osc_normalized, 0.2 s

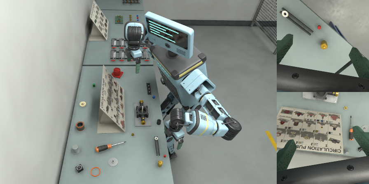R 426 74 478, 0 0 -100, 0 100 0, 110. L 346 463 205, -5 -1 -100, -10 100 -1, 110. Base. Camera 852 988 1260, -33 -63 -70, -91 42 4

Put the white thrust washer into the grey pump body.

[0.000, 0.000, 0.000, 0.000, 0.000, 0.000, -1.00, 0.070, -0.237, -0.064, 0.024, -0.070, -0.098, -1.00, 0.000, 0.000, 0.000]
